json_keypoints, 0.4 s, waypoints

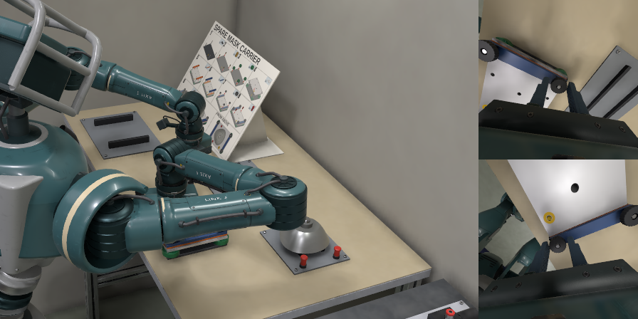R 313 -112 56, 0 -1 -100, 83 -56 1, 36. L 505 24 58, 1 2 -100, 99 -13 0, 36. Base. Camera -585 -1004 1002, 68 54 -50, 65 -76 6
{"right": {"points": [312.5, -110.7, 175.6, 289.7, -96.5, 55.3, 335.9, -128.1, 55.8]}, "left": {"points": [504.5, 22.4, 177.8, 533.0, 20.8, 58.0, 477.5, 27.9, 57.7]}, "base": [0.0, 0.0, 0.000]}

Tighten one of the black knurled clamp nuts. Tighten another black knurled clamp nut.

{"right": {"points": [313.0, -112.3, 176.3, 288.4, -122.8, 56.0, 340.8, -103.0, 56.6]}, "left": {"points": [506.3, 22.4, 178.3, 525.4, 44.6, 58.6, 487.0, 3.9, 58.0]}, "base": [0.1, 0.0, 0.000]}
